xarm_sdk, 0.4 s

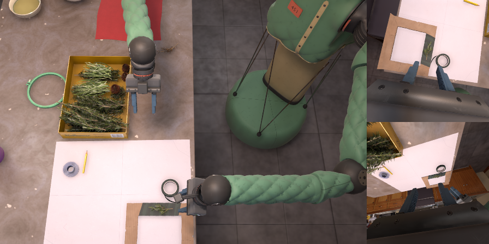R 875 -143 1152, 44 43 -79, -70 71 0, 52. L 994 161 1058, 31 -32 -89, -72 -69 0, 45. Camera 1171 303 2247, -30 -27 -92, -70 71 2
right.set_servo_cartesian([874.7, -143.2, 1151.8, -180.0, 37.8, -135.3])
right.set_gripper_position(402)
left.set_servo_cartesian([994.4, 160.8, 1058.5, -179.9, -26.8, -46.3])
left.set_gripper_position(348)

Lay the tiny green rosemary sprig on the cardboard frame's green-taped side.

finish()
